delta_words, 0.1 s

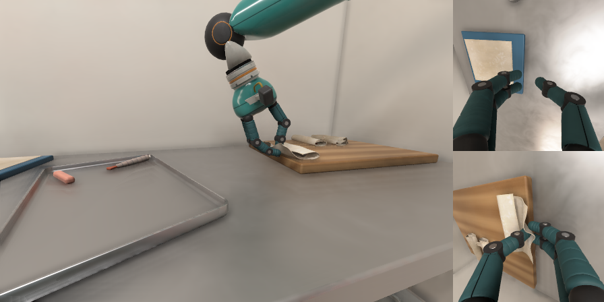R 108 72 379, 47 88 10, -86 48 -17, 0, tips 0 -4 145, 12 7 147, -12 8 147. L -420 21 204, -5 98 18, 29 19 -94, 21, tips 0 20 145, 12 -19 146, -12 -18 147. Base. Head -18 12. Camera 957, 0 21 98, 100 0 0

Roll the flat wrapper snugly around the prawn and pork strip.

R left 3 down 1 near 1 open 17t500484501i500512500m500512500 L right 0 open 1t500500500i500500500m500500500 B500500500
